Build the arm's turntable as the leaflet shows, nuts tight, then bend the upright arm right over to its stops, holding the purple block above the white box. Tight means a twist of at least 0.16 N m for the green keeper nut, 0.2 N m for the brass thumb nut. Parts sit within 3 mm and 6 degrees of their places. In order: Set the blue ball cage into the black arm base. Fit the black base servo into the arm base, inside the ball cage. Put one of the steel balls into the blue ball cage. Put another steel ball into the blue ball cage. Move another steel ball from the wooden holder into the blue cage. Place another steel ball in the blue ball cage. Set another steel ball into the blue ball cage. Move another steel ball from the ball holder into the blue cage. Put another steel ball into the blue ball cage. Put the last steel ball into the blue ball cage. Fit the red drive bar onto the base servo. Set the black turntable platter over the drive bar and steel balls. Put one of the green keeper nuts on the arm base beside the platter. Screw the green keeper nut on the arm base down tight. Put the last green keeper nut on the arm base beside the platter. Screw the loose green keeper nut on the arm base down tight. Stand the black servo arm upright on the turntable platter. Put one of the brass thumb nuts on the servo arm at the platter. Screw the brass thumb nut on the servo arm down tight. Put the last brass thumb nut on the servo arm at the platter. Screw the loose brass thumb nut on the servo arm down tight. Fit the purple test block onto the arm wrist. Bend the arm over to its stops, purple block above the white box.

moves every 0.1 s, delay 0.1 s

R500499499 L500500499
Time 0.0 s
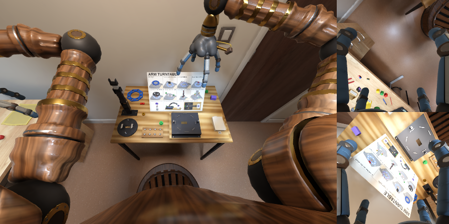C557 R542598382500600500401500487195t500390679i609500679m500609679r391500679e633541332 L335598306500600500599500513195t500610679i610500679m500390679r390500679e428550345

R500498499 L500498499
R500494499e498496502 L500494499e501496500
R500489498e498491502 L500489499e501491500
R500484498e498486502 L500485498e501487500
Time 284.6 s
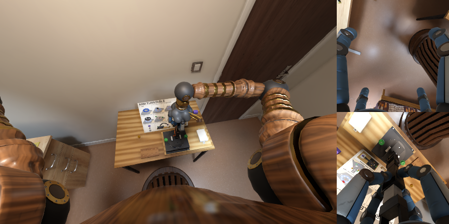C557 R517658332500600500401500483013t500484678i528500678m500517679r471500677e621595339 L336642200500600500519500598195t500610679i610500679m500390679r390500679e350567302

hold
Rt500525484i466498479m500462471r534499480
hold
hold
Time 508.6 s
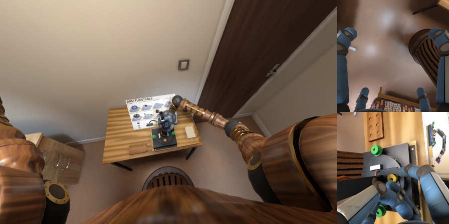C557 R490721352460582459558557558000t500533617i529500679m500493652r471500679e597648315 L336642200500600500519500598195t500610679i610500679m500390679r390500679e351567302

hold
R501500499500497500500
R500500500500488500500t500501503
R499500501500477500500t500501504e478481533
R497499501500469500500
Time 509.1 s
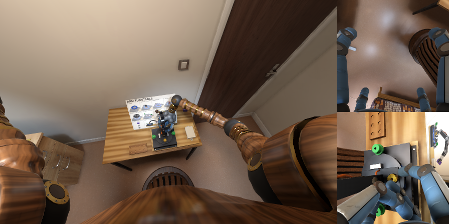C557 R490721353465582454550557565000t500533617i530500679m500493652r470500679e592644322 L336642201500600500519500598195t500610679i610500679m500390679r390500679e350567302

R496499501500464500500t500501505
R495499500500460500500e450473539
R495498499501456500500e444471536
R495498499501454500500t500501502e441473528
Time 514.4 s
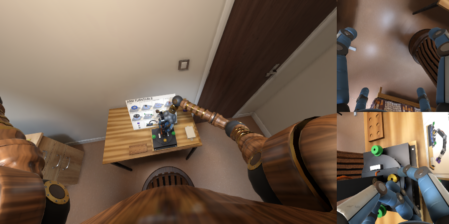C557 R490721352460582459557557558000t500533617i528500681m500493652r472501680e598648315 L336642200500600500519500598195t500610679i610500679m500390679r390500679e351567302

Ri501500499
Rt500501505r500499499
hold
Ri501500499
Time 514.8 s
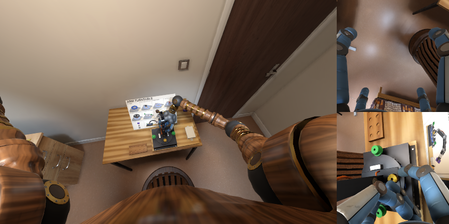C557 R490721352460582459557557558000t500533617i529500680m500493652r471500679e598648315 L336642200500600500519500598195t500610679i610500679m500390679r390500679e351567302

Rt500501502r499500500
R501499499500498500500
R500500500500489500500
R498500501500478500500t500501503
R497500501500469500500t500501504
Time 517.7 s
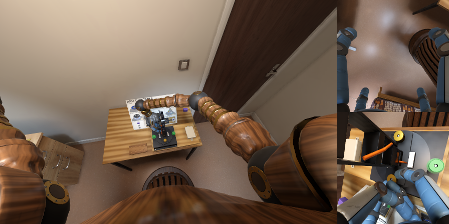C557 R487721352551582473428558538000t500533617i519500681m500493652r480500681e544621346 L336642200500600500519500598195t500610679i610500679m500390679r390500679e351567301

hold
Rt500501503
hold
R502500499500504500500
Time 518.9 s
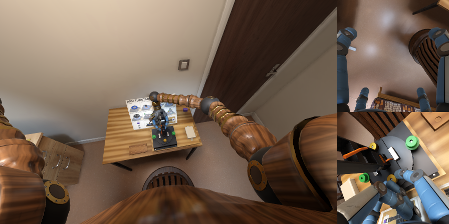C557 R489721353510582444487557581000t500533617i519500681m500493652r480501681e567630340 L336642200500600500519500598195t500610679i610500679m500390679r390500679e351567301

R507500498499543501500e551525472
R506500497499543501500e550526466
R506500496500541501500
R505500496500536501500
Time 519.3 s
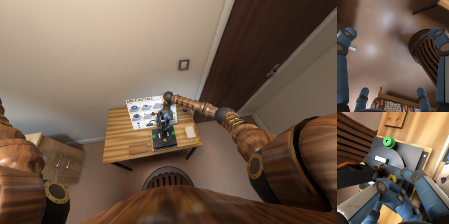C557 R489721352474582449538557573000t500533617i519500681m500493652r480501681e589641326 L336642200500600500519500598195t500610679i610500679m500390679r390500679e350567301

R503500497500529501500
R502500497500519500500
R501500498500509500500
hold
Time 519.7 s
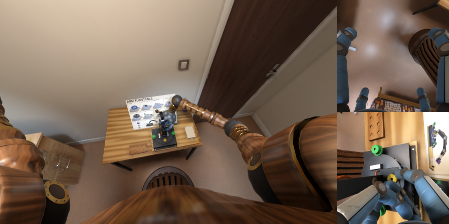C557 R490721353460582459557557559000t500533617i520500681m500493652r481502681e596648316 L336642200500600500519500598195t500610679i610500679m500390679r390500679e350567302

hold
hold
Rt500501505i507500500r493500500
hold
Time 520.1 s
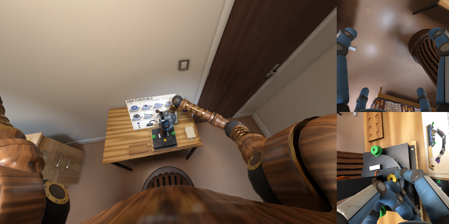C557 R490721352460582459558557558000t500533616i520499681m500493652r481501681e597648314 L336642200500600500519500598195t500610679i610500679m500390679r390500679e351567302

Ri507500500
Rt500501502i507500500r493500500
Ri504500499r495499499
hold
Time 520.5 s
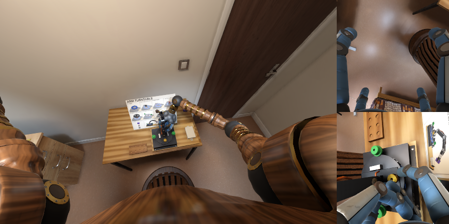C557 R490721352460582459558557558000t500533617i529499681m500493652r472501680e597648314 L336642200500600500519500598195t500610679i610500679m500390679r390500679e351567302

Rt500501503i501501499r499499499
Rt500501504
Rt500501505
Ri500500499
hold
Rt500501505
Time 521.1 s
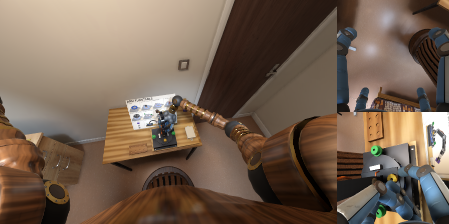C557 R490721352460582459558557558000t500533617i529500679m500493652r471500679e597648314 L336642200500600500519500598195t500610679i610500679m500390679r390500679e351567302

R501499499500498500500t500501502i501500500
R500500500500488500500e490489520
R499500500500478500500
R497499501500469500500t500501503
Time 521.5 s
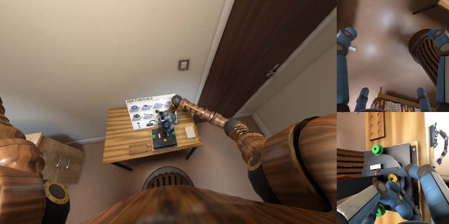C557 R489721353463582456553557563000t500533617i530500679m500493652r471500679e595646318 L336642201500600500519500598195t500610679i610500679m500390679r390500679e350567302

R496499501500464500500t500501504
R495499501500460500500e450471540
R495499500500457500500t500501505e444471536
R495498499501455500500e441473529
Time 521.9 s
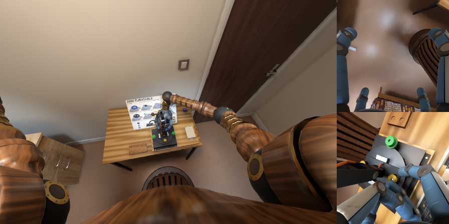C557 R489721352494582443507558581000t500533616i530500679m500493652r471500679e573633338 L336642200500600500519500598195t500610679i610500679m500390679r390500679e351567301

R495499497501453500500e441476521
R496499496501452500500t500501502e444479515
R496499496501452499500e451482509
R497499496501456499500e460486506
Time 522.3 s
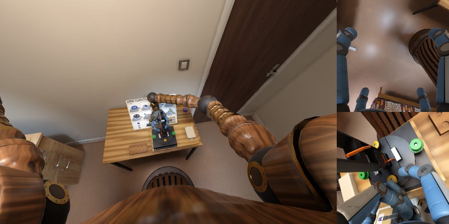C557 R488721352533582453452557566000t500533617i530500679m500493652r471500679e551624345 L336642200500600500519500598195t500610679i610500679m500390679r390500679e351567301

R498499495501465500500t500501503e473489504
R499499496500476500500t500501504
R501500498500489500500t500501505
hold
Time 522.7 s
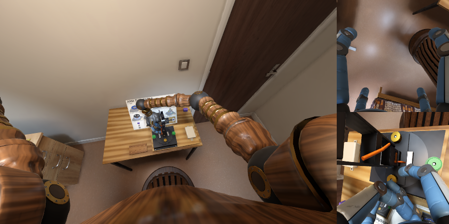C557 R487721352551582473427557537000t500533616i530500679m500493652r471500679e544621346 L336642200500600500519500598195t500610679i610500679m500390679r390500679e351567302

hold
Rt500501505
Rt500501502i493500500r507500500
hold
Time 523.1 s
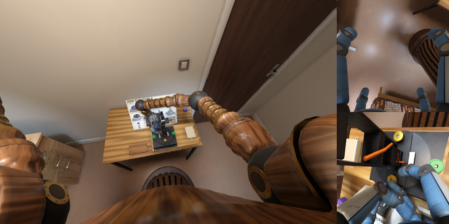C557 R487721352551582473427557537000t500533617i530500679m500493652r471500679e544621346 L336642200500600500519500598195t500610679i610500679m500390679r390500679e351567301

Ri493500500r507500500
Rt500501503i493500500r507500500
Rt500501504i493500500r508500499
Ri492500499r508500498
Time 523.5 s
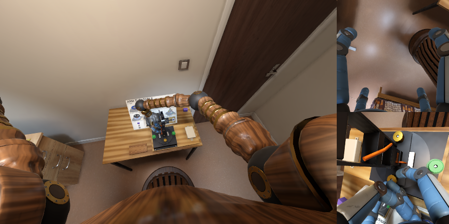C557 R487721352551582473427557538000t500533617i521500679m500493652r479500680e544621346 L336642200500600500519500598195t500610679i610500679m500390679r390500679e351567301

R501499499t500501505i491500498r510499497
Ri490499496r511499496
Ri489499496
Rt500501502r511500495
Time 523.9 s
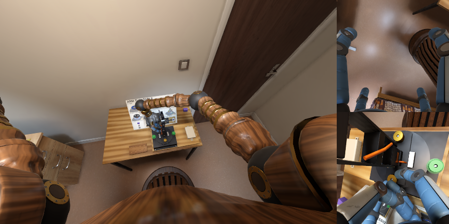C557 R487721352551582473427557538000t500533617i519500681m500493652r480500681e544621346 L336642200500600500519500598195t500610679i610500679m500390679r390500679e351567301

hold
Ri490500495
hold
R501500499500504500500
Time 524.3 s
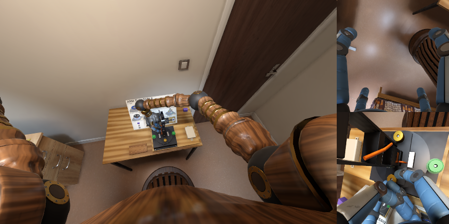C557 R487721352551582473427557538000t500533617i519500681m500493652r480500682e544621346 L336642200500600500519500598195t500610679i610500679m500390679r390500679e351567301

R502500500501511500500
R503499501501520500500
R504499502500530500500
R505500502499538501500e524511496
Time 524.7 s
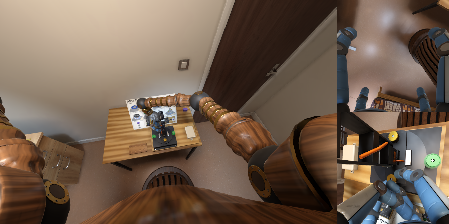C557 R488721352544582463438557554000t500533617i519499681m500493651r480501682e549624345 L336642200500600500519500598195t500610679i610500679m500390679r390500679e351567301

R506500502500541501500e533512494
R507500501500542500500e540516490
R507500500500543501500e545519486
R507500499500543501500e550522480
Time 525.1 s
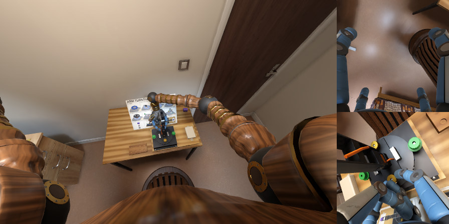C557 R488721352514582445481557580000t500533617i519499681m500493651r480501681e567630340 L336642200500600500519500598195t500610679i610500679m500390679r390500679e351567301

R507500498500542501500e551524473
R506500498500542501500e549526466
R506500497500540501500e545527461
R505499497499535501500e537525460
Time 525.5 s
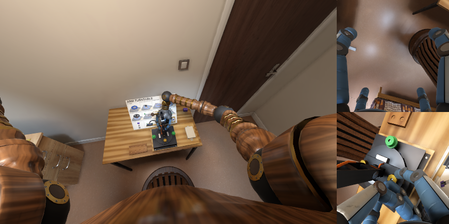C557 R489721353478582448533557576000t500533616i519499681m500493651r480501681e589641326 L336642200500600500519500598195t500610679i610500679m500390679r390500679e350567301

R504499497500528501500e527521465
R502500498500519501500e516514475
R501500498500509501500
R501499499500502500500
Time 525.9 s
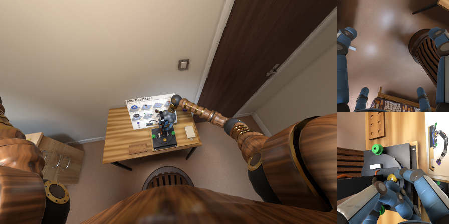C557 R489721353460582459556557560000t500533617i519499681m500493651r480501681e597647316 L336641200500600500519499598195t500610679i610500679m500390679r390500679e350567302

hold
hold
Rt500501505i507500500r493500500
hold
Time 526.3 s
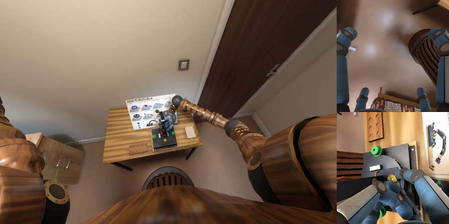C557 R489721352460582459557557559000t500533616i519499681m500493651r480501681e598647315 L336642200500600500519500598195t500610679i610500679m500390679r390500679e351567302

Ri507500500r493500500
Rt500501505i507500500r493500500
Rt500501502r495499499
Ri503500499r497499499
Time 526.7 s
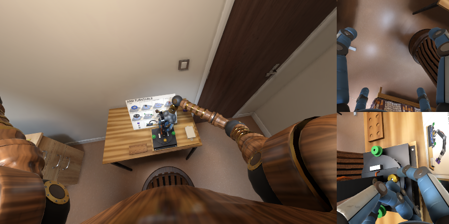C557 R489721352460582459557557559000t500533617i528499681m500493652r472501681e597647315 L336642200500600500519500598195t500610679i610500679m500390679r390500679e351567302

Rr499499499
Rt500501503i500501499
Rt500501504r500500499
Rt500501505
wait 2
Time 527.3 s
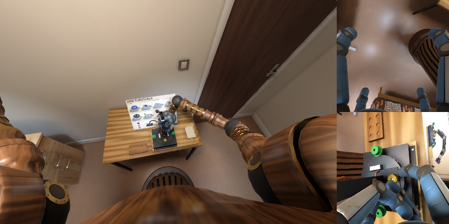C557 R489721352460582459557557559000t500533616i529500679m500493651r471500679e597647315 L336642200500600500519500598195t500610679i610500679m500390679r390500679e351567302

R500500500500489500500t500501505
R499501501500477500500t500501502
R497500501500468500500
R496499501500464500500e457473543
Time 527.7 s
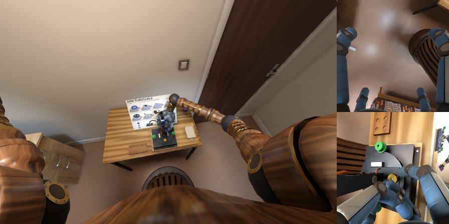C557 R489721353470582451542557570000t500533617i529500679m500493652r470500679e592644322 L336641201500600500519500598195t500610679i610500679m500390679r390500679e350567302

R496499500500460500500t500501503e450471541
R496499499500457500500t500501504e444472535
R495499498501455500500t500501505e440475528
R495498498501453499500e440477521
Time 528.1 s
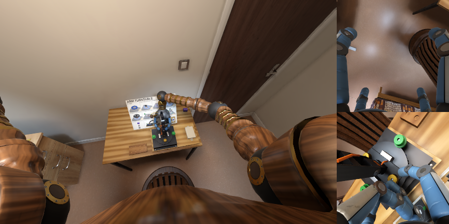C557 R488722352509582443486557581000t500533616i529500679m500493651r470500679e567630340 L336642200500600500519500598195t500610679i610500679m500390679r390500679e351567301

R495499497501452499500e444479515
R495499496501452500500t500501505e451482510
R497499495501456500500t500501502e461485506
R499499495501465499500
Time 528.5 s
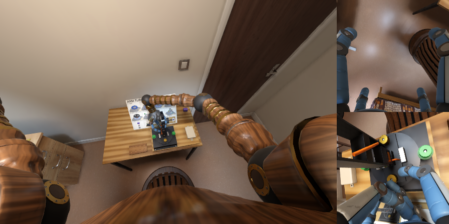C557 R487721352540582460441557557000t500533617i529500679m500493652r470500679e551624345 L336642200500600500519500598195t500610679i610500679m500390679r390500679e351567301

R500499497500476500500
R500500498500489500500t500501503
Rt500501504
Rt500501505
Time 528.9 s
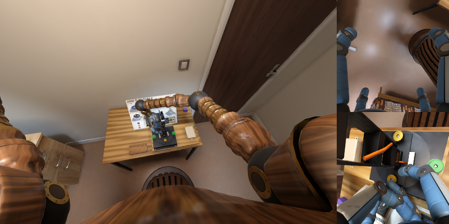C557 R487721352551582474427557537000t500533617i529500679m500493651r470500679e544621346 L336642200500600500519500598195t500610679i610500679m500390679r390500679e351567302

hold
R501499499i493500500r507500500
Rt500501505
Rt500501502i493500500r507500500
Ri493500500r507500500
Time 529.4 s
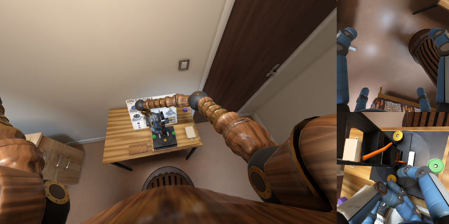C557 R487721352551582473427557538000t500533617i524500680m500493652r476500679e544621346 L336642200500600500519500598195t500610679i610500679m500390679r390500679e351567301

Ri492500499r507500500
Rt500501503i491500497r508500499
Rt500501504i489499496r508500499
Ri488499495r510500497
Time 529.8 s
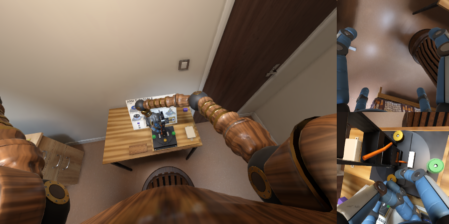C557 R487721352551582473427557538000t500533617i520500680m500493651r480500681e544621346 L336642200500600500519500598195t500610679i610500679m500390679r390500679e351567301

Rt500501505
Ri490500495r511500495
hold
Rt500501502
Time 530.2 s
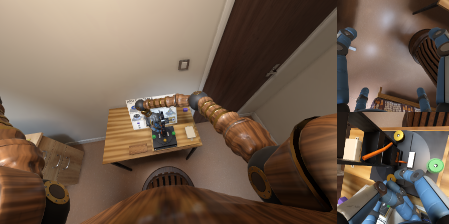C557 R487721352551582474427557538000t500533617i518500681m500493652r480499682e544621346 L336642200500600500519500598195t500610679i610500679m500390679r390500679e351567301

hold
R502500499500504500500
R502500500500511500500
R503500501500521500500
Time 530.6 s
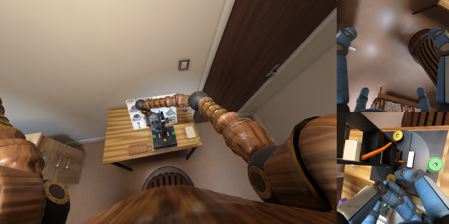C557 R487721352550582471429558541000t500533617i518500681m500493652r480499682e544621346 L336642200500600500519500598195t500610679i610500679m500390679r390500679e351567301

R505500501500531501500e517508498
R506500501500537501500e526510497
R506500501500541501500e533514494
R507500501500543501500e540517490
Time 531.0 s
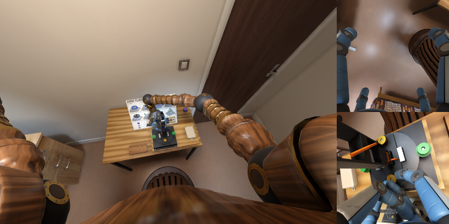C557 R488721352527582450462557573000t500533617i518500680m500493651r480500682e557626344 L336642200500600500519500598195t500610679i610500679m500390679r390500679e351567301

R507500500500543501500e545520485
R507500499499543501500e549523479
R507500498499543501500e551525473
R506500497500542501500e550526466
